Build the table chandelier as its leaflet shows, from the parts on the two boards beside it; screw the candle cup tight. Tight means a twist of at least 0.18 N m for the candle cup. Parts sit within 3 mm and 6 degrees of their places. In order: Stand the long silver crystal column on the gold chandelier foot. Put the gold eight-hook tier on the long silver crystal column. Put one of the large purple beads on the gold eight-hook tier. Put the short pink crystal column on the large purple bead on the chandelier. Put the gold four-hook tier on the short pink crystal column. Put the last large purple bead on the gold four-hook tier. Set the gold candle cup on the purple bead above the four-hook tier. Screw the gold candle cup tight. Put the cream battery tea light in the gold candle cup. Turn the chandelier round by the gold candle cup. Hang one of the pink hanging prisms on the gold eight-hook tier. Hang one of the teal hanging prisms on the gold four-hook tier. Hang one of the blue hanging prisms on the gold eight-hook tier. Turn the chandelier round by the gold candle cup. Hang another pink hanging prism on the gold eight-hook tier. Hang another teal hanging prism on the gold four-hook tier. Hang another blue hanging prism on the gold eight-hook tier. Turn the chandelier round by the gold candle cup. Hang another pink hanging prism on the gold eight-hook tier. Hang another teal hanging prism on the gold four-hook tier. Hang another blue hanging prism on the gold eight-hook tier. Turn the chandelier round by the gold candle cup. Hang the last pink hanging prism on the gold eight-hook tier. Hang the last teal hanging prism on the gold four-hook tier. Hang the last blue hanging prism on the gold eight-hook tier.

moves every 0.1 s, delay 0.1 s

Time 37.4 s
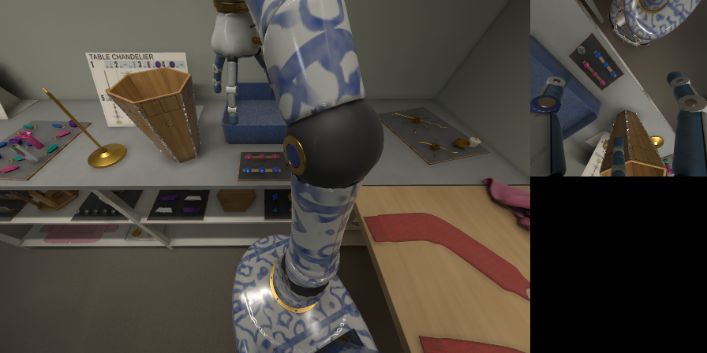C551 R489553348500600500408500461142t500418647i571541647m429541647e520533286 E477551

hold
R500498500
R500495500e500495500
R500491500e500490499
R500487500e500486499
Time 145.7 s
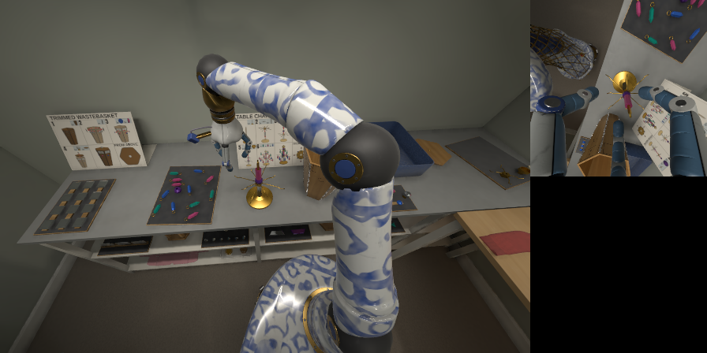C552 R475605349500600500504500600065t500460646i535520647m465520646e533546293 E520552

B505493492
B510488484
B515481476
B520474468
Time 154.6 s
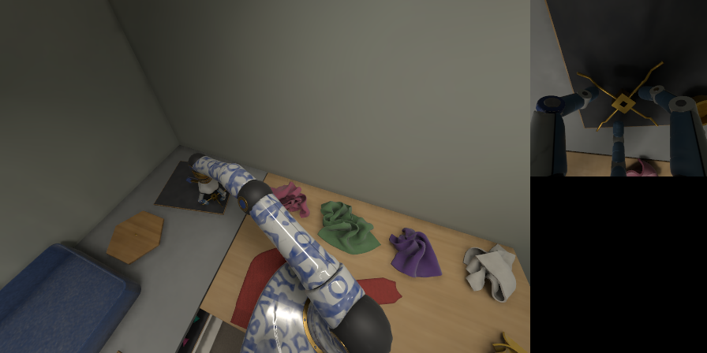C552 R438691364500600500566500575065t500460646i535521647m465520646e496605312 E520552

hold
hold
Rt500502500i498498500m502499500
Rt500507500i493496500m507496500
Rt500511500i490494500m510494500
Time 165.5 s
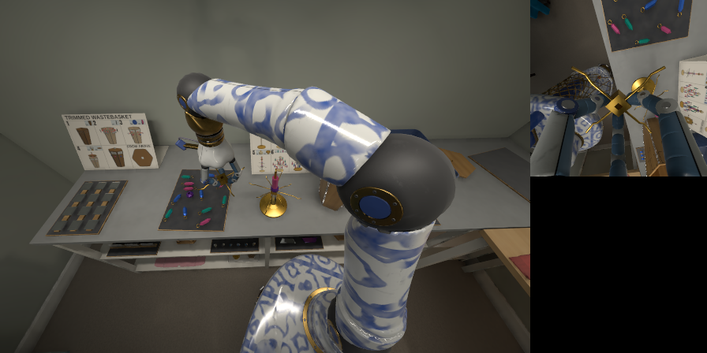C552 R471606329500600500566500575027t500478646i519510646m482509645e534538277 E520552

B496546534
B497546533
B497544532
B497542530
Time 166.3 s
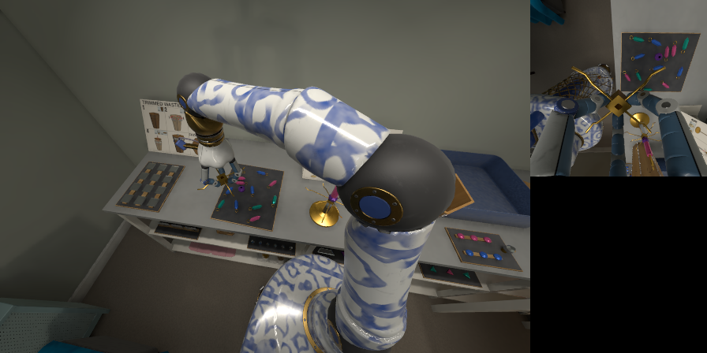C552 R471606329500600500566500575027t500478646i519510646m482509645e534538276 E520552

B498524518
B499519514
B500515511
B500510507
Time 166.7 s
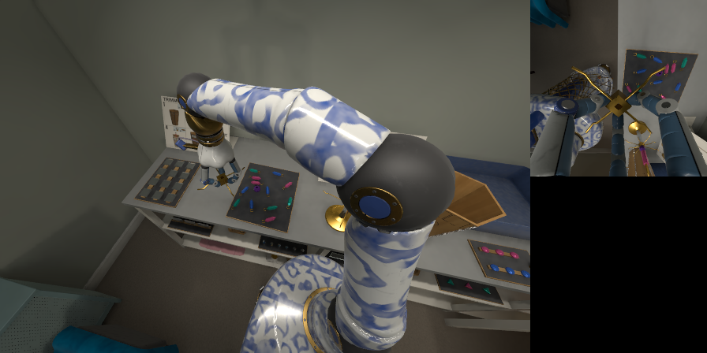C552 R471606329500600500566500575027t500478646i519510646m482509645e534538277 E520552

hold
hold
hold
hold
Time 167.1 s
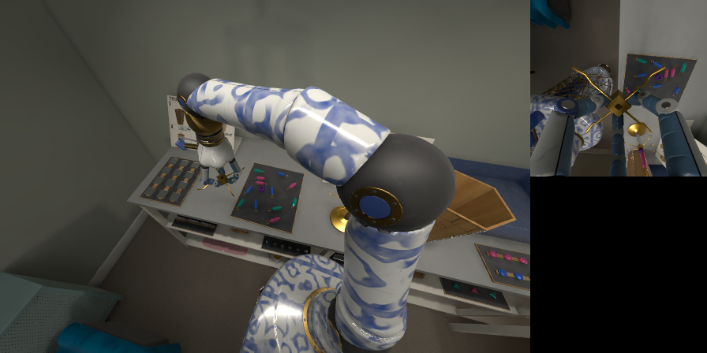C552 R471606329500600500566500575027t500478646i519510646m482509645e534538277 E520552

hold
hold
R507500501500497500500
R515502501500492500500
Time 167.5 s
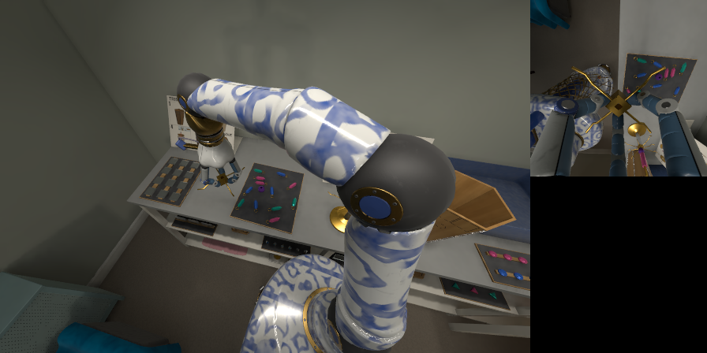C552 R471606329500600500566500575027t500478646i519510646m482509645e534538277 E520552

R529503502500486500500
R542505504500479500500
R552506506500474500500
R557507506499472500500
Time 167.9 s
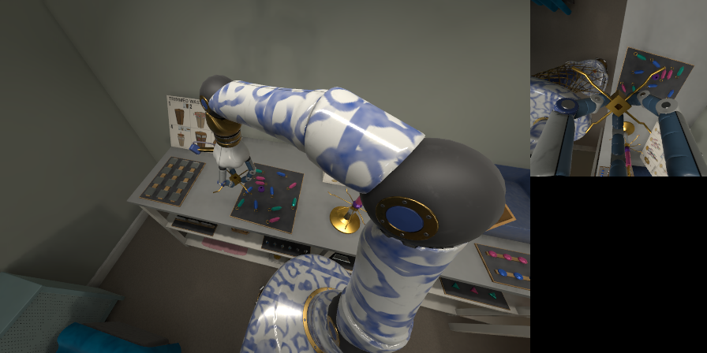C552 R483607330499600500549500587027t500478646i519510646m482509645e539535271 E520552

R558507505499471500500
R558507506500471500500
R560507506500470500500
R559507506500470499500
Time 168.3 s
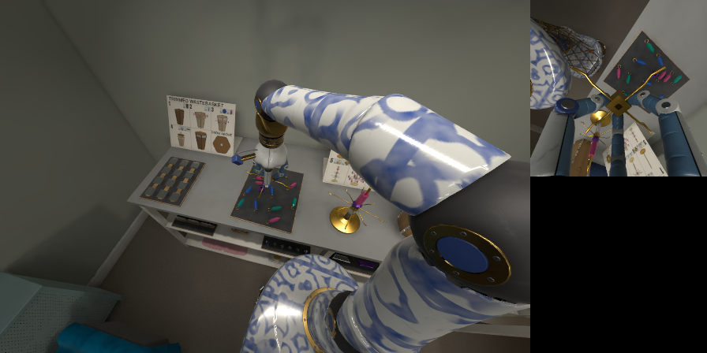C552 R508611333498600499508501600027t500478646i519510646m482509645e545533262 E520552

R559507506500470499500
R559507506500470499500
R559507506500471500500
R558507506499471500500
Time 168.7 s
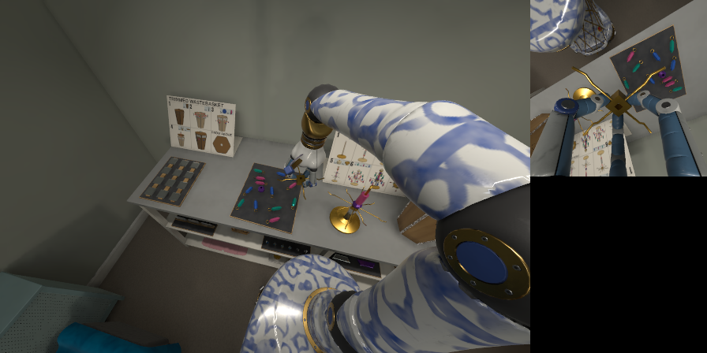C552 R534614336498600499463500593027t500478646i519510646m482509645e548532258 E520552

R558507506500471499500
R559508506500472499500
R559506505500474499500
R560505506500477500500
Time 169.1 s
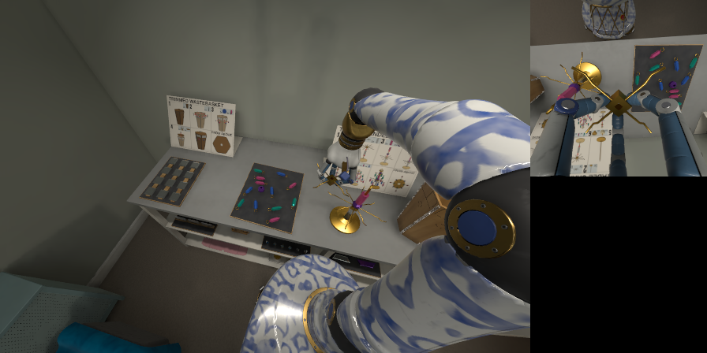C552 R559617338498600498428500569027t500478646i519510646m482509645e552533262 E520552

R558504506500481500500
R556503506500485499500t501508497i491493496m507497498
R548502505501488499500
R537502504501491499500
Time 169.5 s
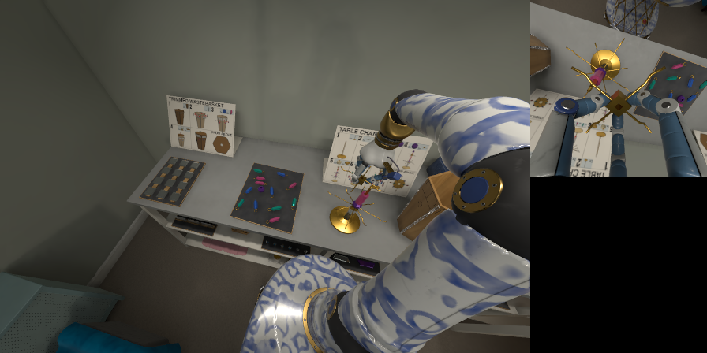C552 R585619341498600497411499545027t500478646i519510646m481509646e560535269 E520552

R523501503500495499500
R511500502500498499500
R504499501
hold
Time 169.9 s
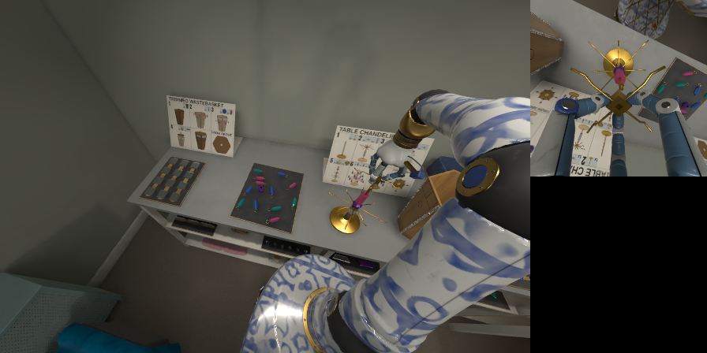C552 R596620342498600497407499536027t500478646i519510646m482510646e565537272 E520552

hold
R500500500
Rt501507497i490494495
hold
hold
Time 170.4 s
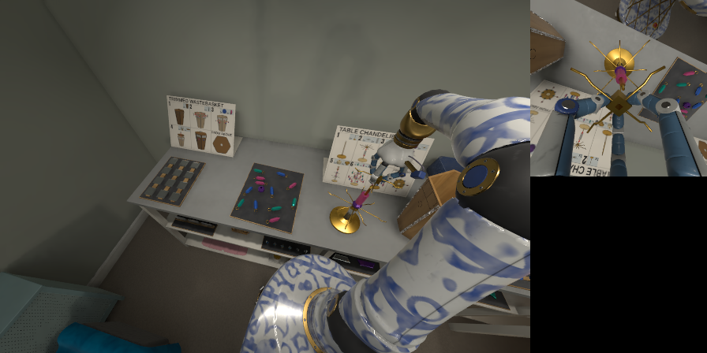C552 R596620342499600497407500536027t500478646i519510646m482510646e565537272 E520552

R500500499
R499502498500499501500
R498503497501498501500
R498503496501498501500
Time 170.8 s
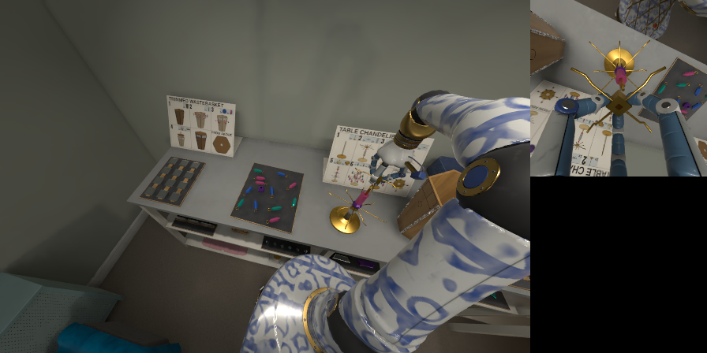C552 R596620342498600497407499536027t500478645i519510646m482510646e565537272 E520552

R498503495501499501500
R498503496501499501500
R498503496501499501500
R498504497501499501500t501507497i490495496m508496496
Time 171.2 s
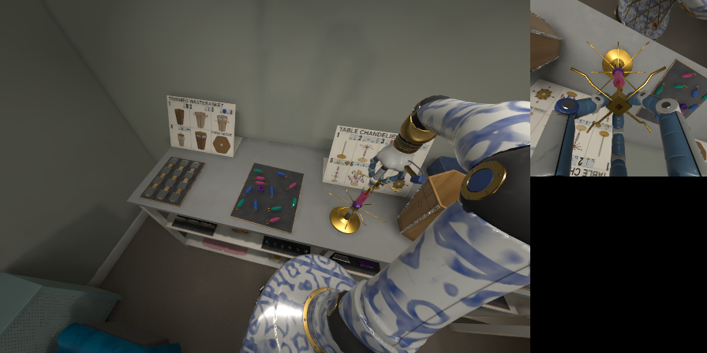C552 R595622340497600499406497534027t500478645i519510646m482510646e564536270 E520552

R499505498
R500505499
R500505500
R500505500
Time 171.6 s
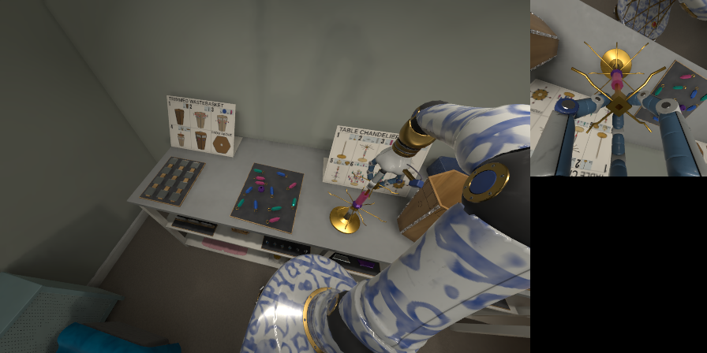C552 R595624339496600500406496533027t500479645i519511646m482510646e564536269 E520552

R500506500
R500506500
R500505500
R500505500
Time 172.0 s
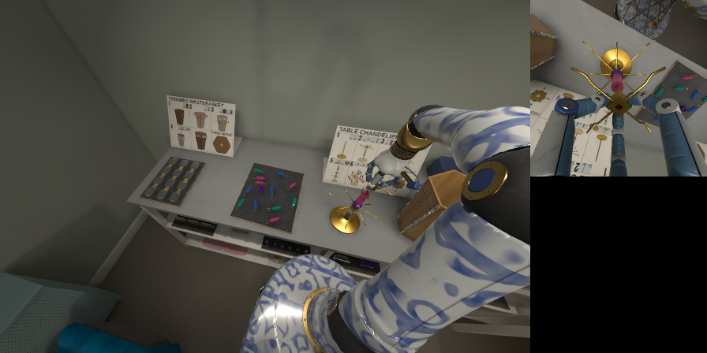C552 R595626339496600500406496533027t500479645i519511646m482510646e564536270 E520552

R500505500
R500505500
R500504500
hold
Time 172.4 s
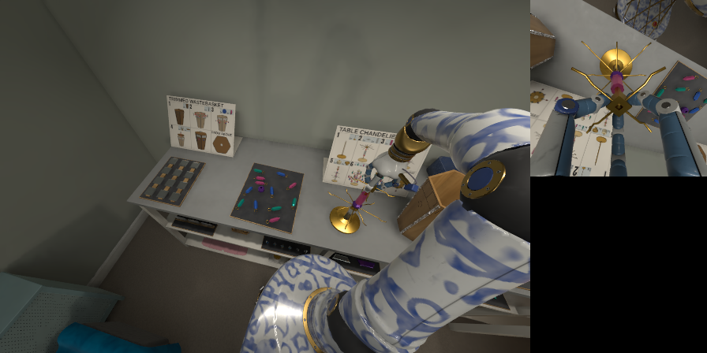C552 R595629339496600500406496533027t500479645i519511646m482510646e565536271 E520552

hold
R500503500
R500507500
R500512500
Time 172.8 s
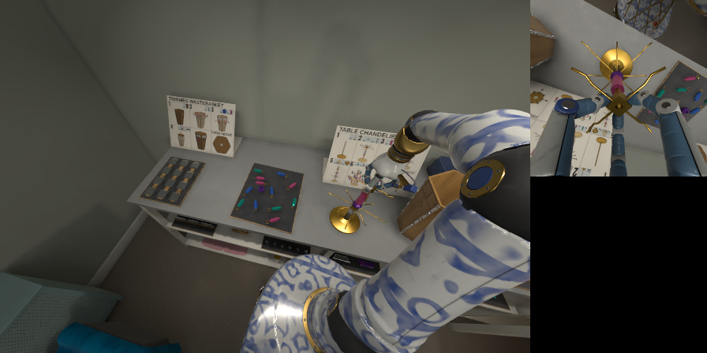C552 R595630339496600500406496533027t500479645i519511646m482510646e565537271 E520552

R500516499
R500515499501499501500t501506498i490494496m508497497
R500511500
R500507500500500500500
